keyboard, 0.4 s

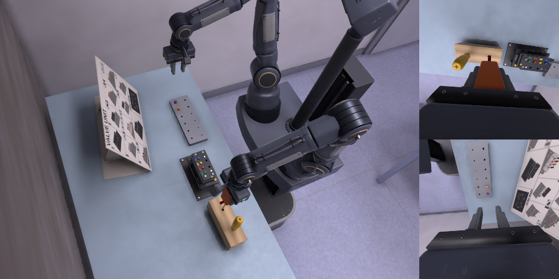R 7 1066 914, 0 100 0, -91 0 -41, 29. L 207 1124 422, -3 100 -1, -45 0 89, 43. Base. Camera 1349, 11 86 49, 99 -12 0

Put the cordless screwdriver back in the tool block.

L> f8 x11
